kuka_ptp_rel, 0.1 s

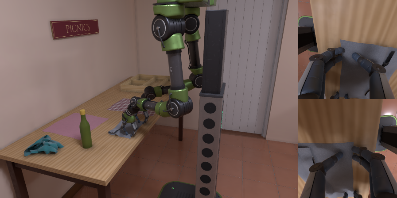R joints -28 -18 102 -23 -49 -142, 379 -99 17, 1 0 -100, -100 0 -1, 20, tips 0 -19 145, 12 18 147, -12 19 146. L joints -28 -17 101 -24 -50 -142, 382 97 17, 0 0 -100, 100 0 0, 21, tips 0 20 145, 12 -19 147, -12 -19 146. Torso joints 760. Base. Camera -222 1261 726, 35 -87 -34, -93 -36 -3

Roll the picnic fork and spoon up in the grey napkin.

R: GRIP(11.6)
L: GRIP(12.3)
